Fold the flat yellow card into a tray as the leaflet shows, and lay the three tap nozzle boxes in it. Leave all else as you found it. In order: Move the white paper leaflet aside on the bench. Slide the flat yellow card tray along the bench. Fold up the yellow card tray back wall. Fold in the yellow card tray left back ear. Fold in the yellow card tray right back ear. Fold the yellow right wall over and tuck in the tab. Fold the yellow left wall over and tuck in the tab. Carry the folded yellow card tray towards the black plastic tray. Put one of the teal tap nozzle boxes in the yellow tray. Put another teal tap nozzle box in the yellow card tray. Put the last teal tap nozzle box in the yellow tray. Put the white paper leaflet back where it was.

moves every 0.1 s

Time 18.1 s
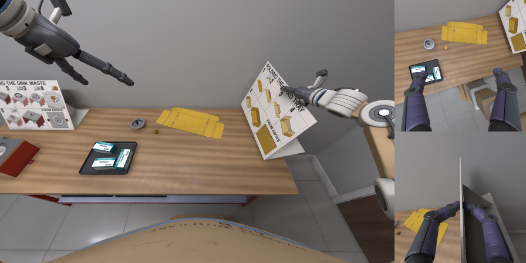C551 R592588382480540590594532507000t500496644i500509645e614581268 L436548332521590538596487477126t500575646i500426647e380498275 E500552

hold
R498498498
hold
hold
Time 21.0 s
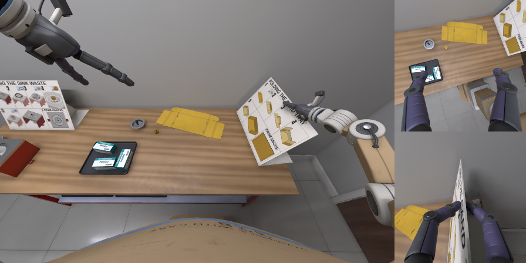C551 R607610384480540590594533507000t500495645i500510646e612585266 L436549333521590538596487477126t500575646i500426647e380499276 E500552

Rt500496500i500505500
Rt500479501i500517500
Rt500471501i500532499
Rt500466501i500541498
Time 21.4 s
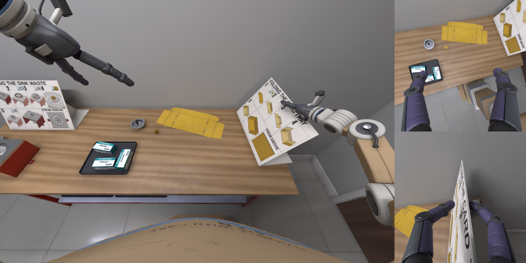C551 R607610384480539590594533507035t500475646i500528646e612585266 L436549333521590538596487477126t500575646i500426647e380499276 E500552

R500498498t500462500i500538499
Rt500462500i500532500
Rt500473499i500520500
Rt500488499i500510500
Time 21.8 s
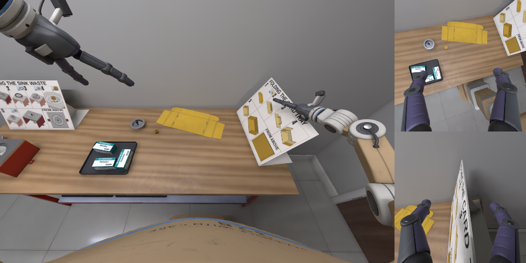C551 R607610384480539590594533507126t500429647i500572646e612584266 L436549333521590538596487477126t500575646i500426647e380499276 E500552

Rt500496499
hold
Rt500499500
hold
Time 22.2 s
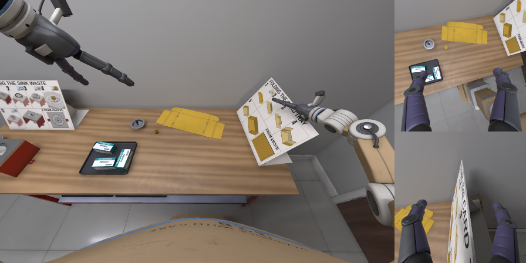C551 R607610384480540590594533507126t500425646i500574646e612584266 L436549333521590538596487477126t500575646i500426647e380499276 E500552

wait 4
R499497498
hold
R501495498
R508482495
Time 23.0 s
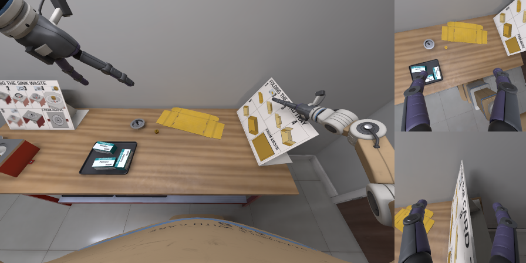C551 R607609384480540590594533507126t500425646i500574646e612584266 L436549333521590538596487477126t500575646i500426647e380499276 E500552

R515467492500500499500
R516459490
R509460491500499498500e515483500
R485471493502498496500e506495498
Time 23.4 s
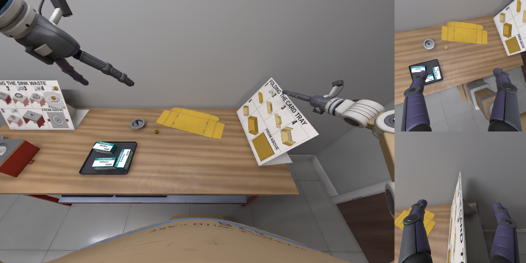C551 R613595381480540590595532507126t500425646i500574646e618579265 L436549333521590538596487477126t500575646i500426647e380499276 E500552

R462484496504498494500
R447495498505497494500
R444498499505497494500
R444501501505497494500
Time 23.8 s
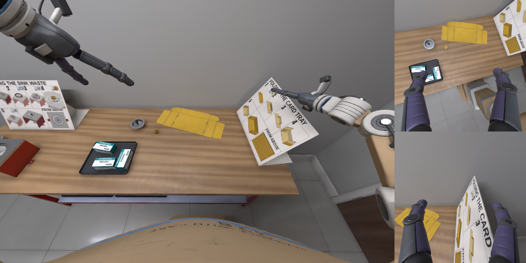C551 R595591380481536591597523512126t500425646i500574646e614584264 L436548333521590538596487477126t500575646i500426647e380499276 E500552

R444505503505498494500
R447508505504498495500e474516508
R448511507504498495500e472514509
R449513509503498496500e469513511
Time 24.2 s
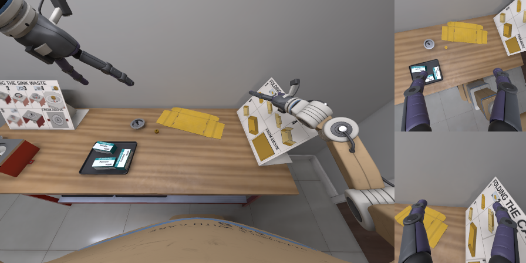C551 R573595383480533592598514516126t500425646i500574646e603591266 L436548333521590538596487477126t500575646i500426647e380499276 E500552

R449515510503499496500e466512512
R450516510503499497500
R449516511503499497500
R450516511503499497500
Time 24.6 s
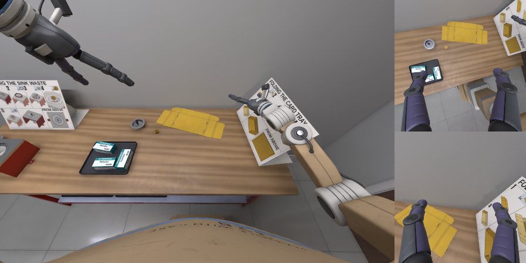C551 R552602388480530593598509518126t500425646i500574646e589596271 L436549333521590538596487477126t500575646i500426647e380499276 E500552

R450516511503499496500
R451515511503499496500e464498516
R451516511503499496500e462494518
R451517511503499497500e459491517
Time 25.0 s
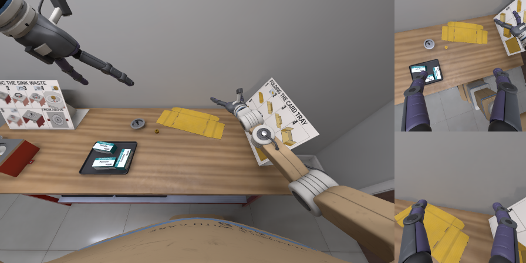C551 R531609393480528594598503520126t500425646i500574646e574595277 L436548332521590538596487477126t500575646i500426647e380498276 E500552

R455515509503499497500
R471508505
R489502501
hold
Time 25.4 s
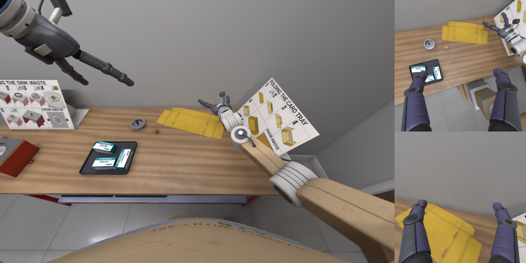C551 R519613396480526594598499521126t500425646i500574646e563593280 L436549332522590538596487477126t500575646i500426647e381498275 E500552

hold
hold
hold
R502499499
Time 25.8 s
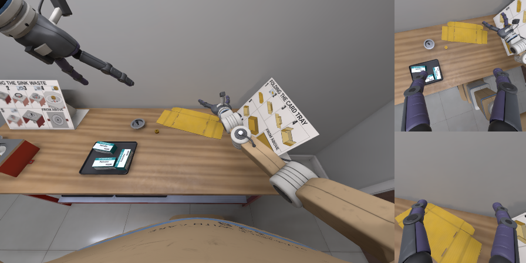C551 R519613396480526594598500521126t500425646i500574646e563593280 L436549332522590538596487477126t500575646i500426647e380499276 E500552

R503499499
R504499499
hold
hold
